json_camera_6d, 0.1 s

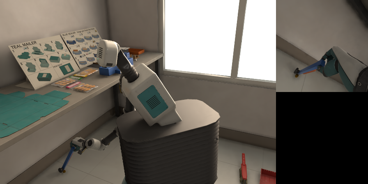R -481 421 1693, -47 65 60, -72 -67 17, 5, tips 16 33 123, 16 62 125, 7 45 63, -10 43 56, -22 42 51. Base. Camera 1277, -5 -92 -38
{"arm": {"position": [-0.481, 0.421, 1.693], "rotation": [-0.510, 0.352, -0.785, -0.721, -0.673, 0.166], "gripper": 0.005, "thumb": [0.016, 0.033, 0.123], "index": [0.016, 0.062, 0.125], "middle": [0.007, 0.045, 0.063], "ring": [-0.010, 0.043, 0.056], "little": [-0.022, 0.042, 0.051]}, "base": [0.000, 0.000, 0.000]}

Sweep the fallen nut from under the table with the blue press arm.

{"arm": {"position": [-0.472, 0.422, 1.688], "rotation": [-0.510, 0.352, -0.785, -0.719, -0.675, 0.164], "gripper": 0.000, "thumb": [0.020, 0.063, 0.110], "index": [0.022, 0.030, 0.109], "middle": [0.006, 0.044, 0.063], "ring": [-0.010, 0.043, 0.056], "little": [-0.021, 0.041, 0.052]}, "base": [0.000, 0.000, 0.000]}
